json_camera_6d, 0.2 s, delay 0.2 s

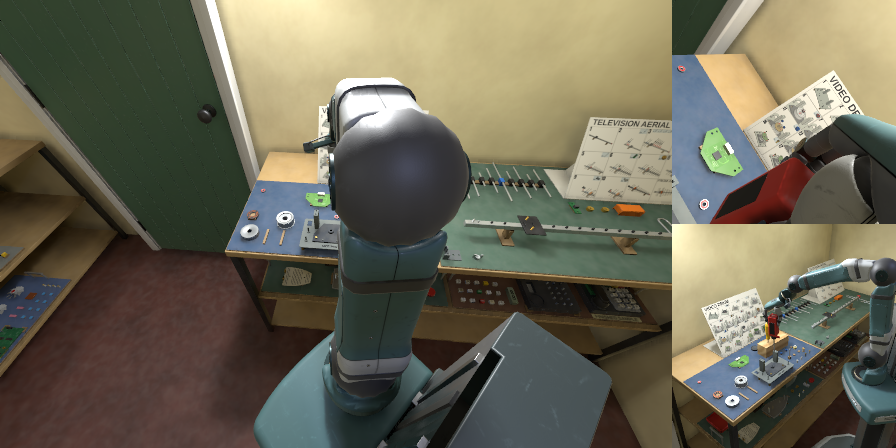R 4 -153 735, 9 66 74, -19 -72 67, 37, tips 20 19 124, 21 70 126, 3 72 125. Base. Head -43 49. Camera 735, 0 -66 -75
{"arm": {"position": [0.004, -0.153, 0.735], "rotation": [-0.978, 0.201, -0.057, -0.187, -0.721, 0.667], "gripper": 0.037, "thumb": [0.020, 0.019, 0.124], "index": [0.021, 0.070, 0.126], "middle": [0.003, 0.072, 0.125]}, "base": [0.000, 0.000, 0.000], "head": [-0.748, 0.847]}

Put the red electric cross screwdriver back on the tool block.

{"arm": {"position": [0.090, -0.192, 0.757], "rotation": [-0.997, 0.056, 0.059, -0.002, -0.737, 0.676], "gripper": 0.022, "thumb": [0.021, 0.047, 0.116], "index": [0.020, 0.051, 0.120], "middle": [0.004, 0.064, 0.122]}, "base": [0.000, 0.000, 0.000], "head": [-0.747, 0.847]}
